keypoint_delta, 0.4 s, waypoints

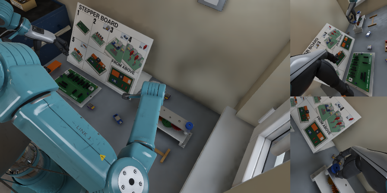R 71 667 454, 0 100 0, 27 0 96, 3, tips 2 34 124, 29 60 125, 7 44 70. L -346 606 625, 0 100 0, -95 0 -31, 96, tips 15 12 123, 21 -106 124, 4 -106 125. Base. Camera 786, 6 81 58, 100 -7 0

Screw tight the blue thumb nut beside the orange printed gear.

R500500500502501504500501495t514503498i491496497m500500499 L500500500 B500500500
